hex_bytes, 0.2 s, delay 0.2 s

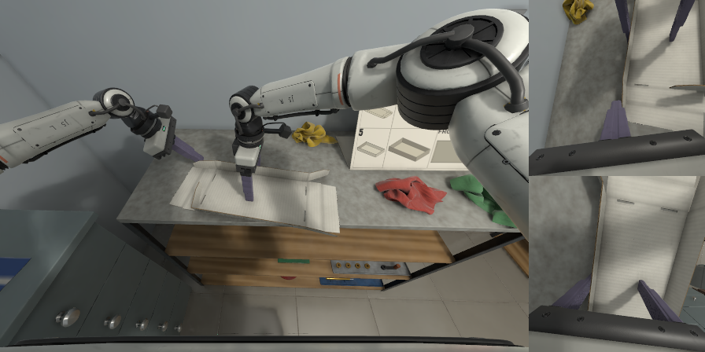R -35 444 361, 0 100 -1, -17 -1 -99, 99. L -223 422 451, 44 87 23, 12 20 -97, 0. Base. Head 0 49. Camera 1353, 0 75 66, 100 0 0

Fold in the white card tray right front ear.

8008008008008008003878258DB7EA800800800FFF800800800800800
